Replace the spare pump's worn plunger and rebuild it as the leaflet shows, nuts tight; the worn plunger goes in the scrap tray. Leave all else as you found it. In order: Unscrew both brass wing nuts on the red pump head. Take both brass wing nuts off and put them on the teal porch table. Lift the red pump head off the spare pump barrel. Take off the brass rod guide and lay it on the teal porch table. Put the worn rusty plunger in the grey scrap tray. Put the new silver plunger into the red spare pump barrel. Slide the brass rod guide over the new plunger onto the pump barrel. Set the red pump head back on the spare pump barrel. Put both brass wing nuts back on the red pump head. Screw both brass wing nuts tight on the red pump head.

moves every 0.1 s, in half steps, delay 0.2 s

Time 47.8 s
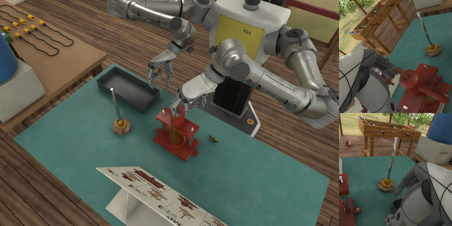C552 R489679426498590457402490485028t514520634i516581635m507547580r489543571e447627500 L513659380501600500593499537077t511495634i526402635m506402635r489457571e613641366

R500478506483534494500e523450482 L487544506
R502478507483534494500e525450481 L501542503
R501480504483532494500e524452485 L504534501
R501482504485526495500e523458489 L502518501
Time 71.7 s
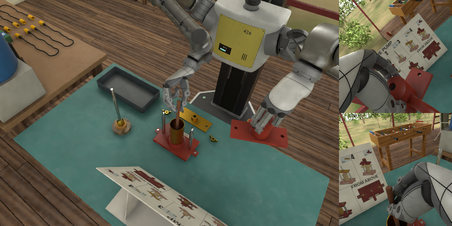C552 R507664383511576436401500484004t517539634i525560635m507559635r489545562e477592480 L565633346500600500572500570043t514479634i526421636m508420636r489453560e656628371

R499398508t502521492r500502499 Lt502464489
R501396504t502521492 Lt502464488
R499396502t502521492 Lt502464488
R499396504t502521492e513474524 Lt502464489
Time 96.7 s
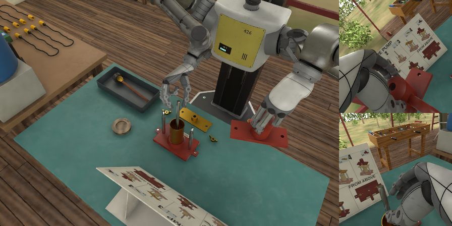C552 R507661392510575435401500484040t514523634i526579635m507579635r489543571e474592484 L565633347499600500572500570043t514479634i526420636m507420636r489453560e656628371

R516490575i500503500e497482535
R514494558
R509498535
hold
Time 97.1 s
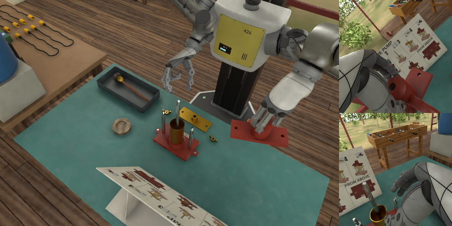C552 R510659404510575435401500484049t513518634i526583635m507583635r489543571e473587493 L566632347499600500572500570043t514479634i526420636m507420636r489453560e656629371

hold
R499498504
hold
Rt500499500i500502500m500499500
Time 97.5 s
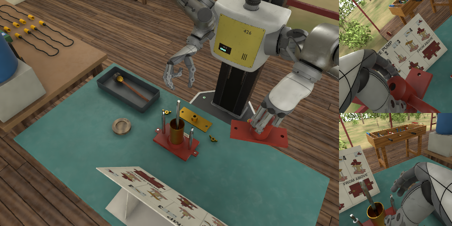C552 R511660406510576435401500484049t513518634i526583635m507584635r489543571e473587493 L565633346499600500572500570043t514479634i526420636m507420636r489453560e656628371

R501498504t499493501i498509502m499490497
Rt497483501i495516502m498473478
Rt496477500i494521500m499467457
Rt497480498i494518497m501480459
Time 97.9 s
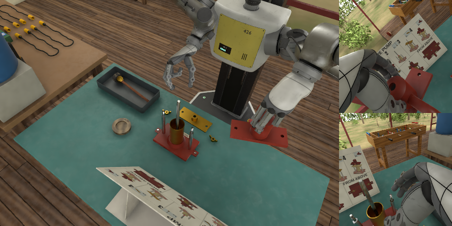C552 R511660406510576435401500484055t512510635i524594637m505568627r489543571e473587493 L565633347499600500572500570043t514479634i526420636m507420636r489453560e656628371

Ri495510497m501492475
Rm501499489
Rm500499493
Rm500500496
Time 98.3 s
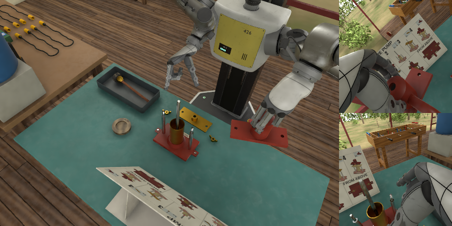C552 R511660406510576435401500484072t509490633i516609635m507547583r489543571e473587493 L565633347499600500572500570043t514479634i526420636m507420636r489453560e656628371

R506506508500504500500t501505500i500498500
R516518514500510500500t501508500i500494500
R530536523502516501500t502510501i500493500
R546556533504524501500t502510500i500493499
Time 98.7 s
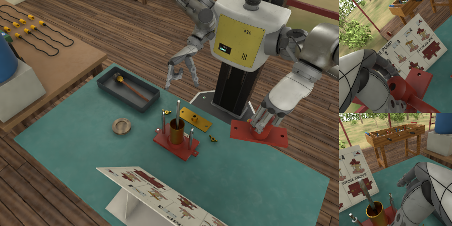C552 R512662407508576435401500487064t510496634i516605636m506547581r489543571e475587490 L565632347500600500572500570043t514479634i526420636m507420636r489453560e656628371

R556570540504532501500t502510500i500492499
R560576542504534499500t502510500i500491500e585528387
R558580541504534499500t502510500i500490500e588542393
R553584542504532499500t502511500i500490500e581558399
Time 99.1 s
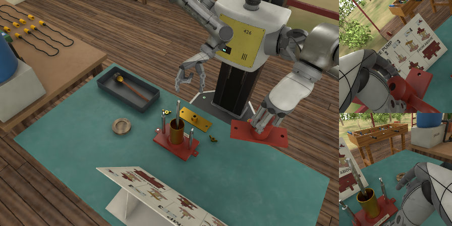C552 R523676414495577437400500508046t512508634i516594635m506547581r489543571e490590470 L566633346500600500572500570043t514479634i526420636m507420636r489453560e656628371

R541588533504524499500t501504500i500495500e565570415
R523588519503514499500t500507499i500492499m500500498r500500499
R509578510t500497500i500499500m500500499r500500501
R502554507500502500500t500500501i500498500
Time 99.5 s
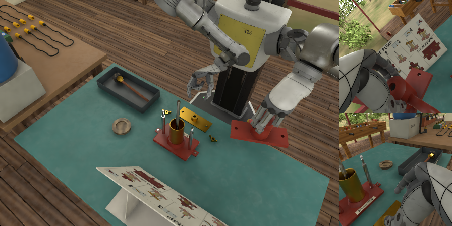C552 R531695420483579440404500526031t513518634i516584635m506547580r489543571e504603451 L566633347500600500572500570043t514479634i526420636m507420636r489453560e656628371

R500530506t500499500i500498500m500500501r500500501
R501512504t501514498i501485498m500500499r500500498
Rt500501500i500499500m500500501r500500499
Rt500500501i500502500m500500501
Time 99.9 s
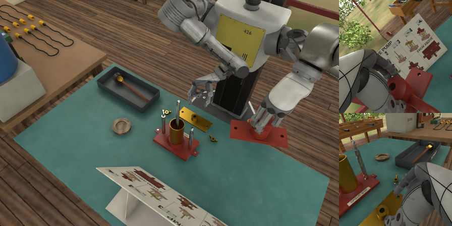C552 R532704421483579441404500527025t514521633i517577635m506547579r489543571e506610446 L565633347499600500572500570043t514479634i526420636m507420636r489453560e656628371

Rt499496501i499507501r500500501
R499504497
R496520488500502500500
R494534479500504500500
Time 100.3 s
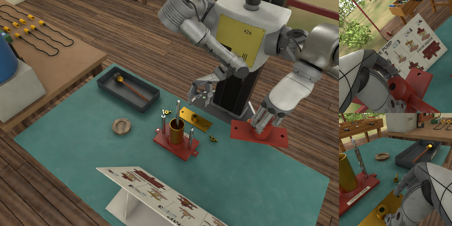C552 R532704420483579441404500527027t514520634i516581635m507547580r489543571e506611446 L565633347499600500572500570043t514479634i526420636m507420636r489453560e656628371

R493540472500506500500
R492538474
R494530481
R495518490
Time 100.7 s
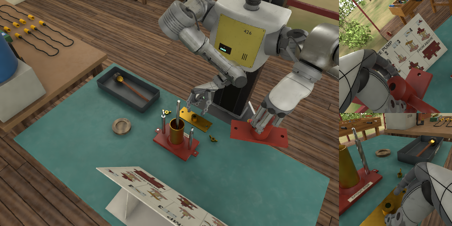C552 R530713414481579442405499531028t514520634i516581635m507547580r489543571e506618443 L565633346500600500572500570043t514479634i526420636m507420636r489453560e656628371

hold
hold
Rt500503500i500498500
R501498503t501506500i500495500
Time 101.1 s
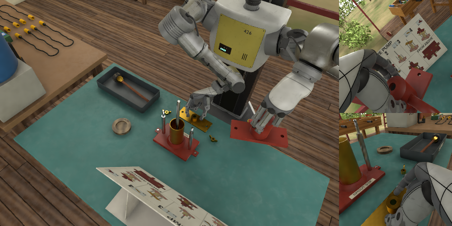C552 R529715412481579442405499530028t514520634i516581635m507547580r489543571e506620442 L565633347499600500572500570043t514479634i526420636m507420636r489453560e656628371

Ri500495500
Rt501505500i500495500
Rt501504500i500495500
Rt501504500i500495500
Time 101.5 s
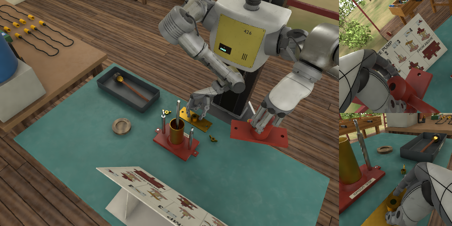C552 R529715412481579442405499530019t515526634i517576636m507547580r489543571e506620442 L565633347499600500572500570043t514479634i526420636m507420636r489453560e656628371

Rt501504500i500495500
Rt501504500i500495500
Rt501504500i500499500
Rt501511497i502487496m500500499r500500499
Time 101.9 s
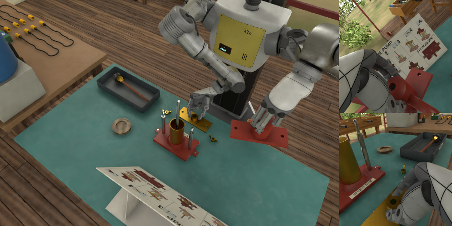C552 R529715412481579442405499530012t515531635i517572636m507547580r489543571e506620442 L565633347499600500572500570043t514479634i526420636m507420636r489453560e656628371

Rt502524492i504474491m500500496r500500497
Rt504533486i506465485
Rt503533486m500500497r500500497
Rt504534486i506466485m500500497r500500497
Rt504534486m500500497r500500497
Rt504534486m500500497r500500497
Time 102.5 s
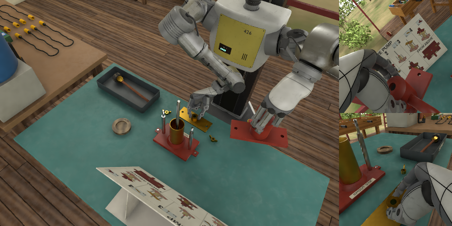C552 R529715412481579442405499530010t516533634i516570635m507547576r489543567e506620442 L565633347499600500572500570043t514479634i526420636m507420636r489453560e656628371

Rt503534486m500500497r500501497
R501494504t503534486m500500497r500501497
R501478504t503534486m500500497r500501497
R499454502t503534486m500500497r500501498 Li496520495m499517494
R499426504t503534486m500501498
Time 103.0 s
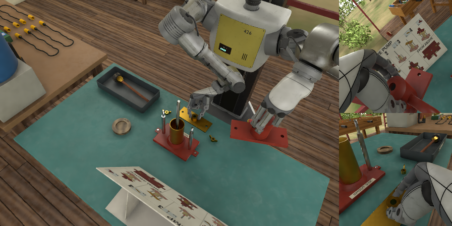C552 R529715412481579442405499530010t516533634i516570635m507547571r489544563e506619443 L565633346500600500572500570043t514479634i526420636m507420636r489453560e656628371

R501402504t503534486m500501498r500502499
R501390504t503534486m500501499
R501388504t503534486
R499388504t503534486e486428552
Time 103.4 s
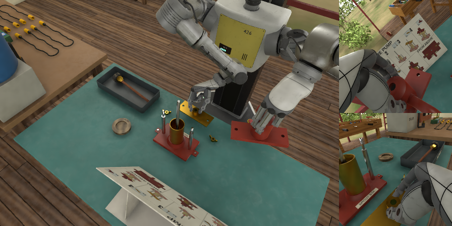C552 R529698412481579442405500530010t516532634i516570635m507548568r489546561e503605450 L565633347499600500572500570043t514479634i525420636m506420636r489453560e656628371

R499388502t503534486e488432555
R501386503t503534486e500424561
R501388504t503534486e511420567
R501388504t503534486e505434565
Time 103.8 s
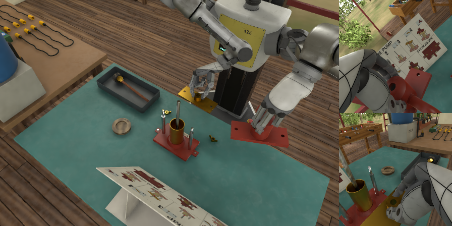C552 R529674412481579442405500530010t516532634i516570635m507548568r489547560e501588463 L565633347499600500572500570043t514479634i524420636m506420636r489453560e656628371

R499390502t503534486e495454558
R487394487t503534486e488468549
R476404471t503534486e485480537
R461432447498498499500t503534486e482498515
